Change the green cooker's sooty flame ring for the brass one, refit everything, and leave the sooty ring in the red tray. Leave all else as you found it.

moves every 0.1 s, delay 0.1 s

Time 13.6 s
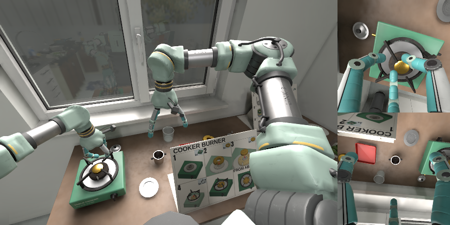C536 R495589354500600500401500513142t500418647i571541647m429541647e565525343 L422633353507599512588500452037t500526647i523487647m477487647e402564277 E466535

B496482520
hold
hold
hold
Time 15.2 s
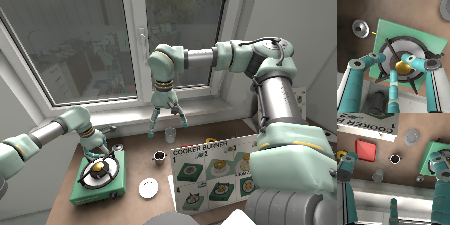C536 R495589355500600500401500513142t500418647i571541647m429541647e565525343 L420636355507599512586500449037t500526647i523487647m477487647e405567278 E466535

L500522497
L500513497501500500500
hold
hold
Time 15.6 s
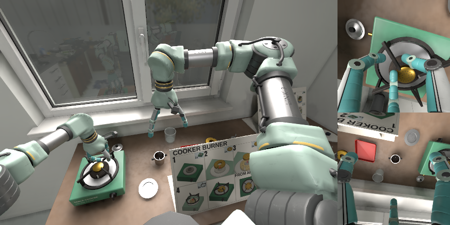C536 R495589354500600500401500513142t500418647i571541647m429541647e564525342 L420645355507599512585500448036t500526647i523487647m478487647e407572279 E466535

R500499498
hold
Lt500495500i496503500m503502500
Li495503500m504503500
Lt500495500m504503500
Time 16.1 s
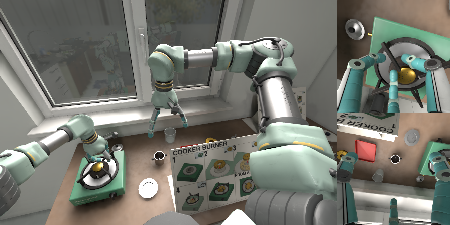C536 R495589354500600500401500513142t500418647i571541647m429541647e564525343 L420645355507599512585500448033t500524647i522488647m479488647e407572278 E466535

Lt500495500i495503500m505503500
Lt500495500i495503500m505503500
Lt500495500i495503500m505503500
Lt500495500i494503500m505503500
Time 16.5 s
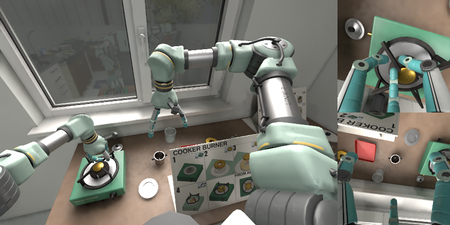C536 R495589354500600499401500513142t500418647i571541647m429541647e565525343 L420645355507599512585500448020t500518647i516491647m484491647e407572278 E466535

Lt500495500i494503500m505503500
Lt500495500i494503500m505503500
Lt500500499i494503499m505503499
Li494504499
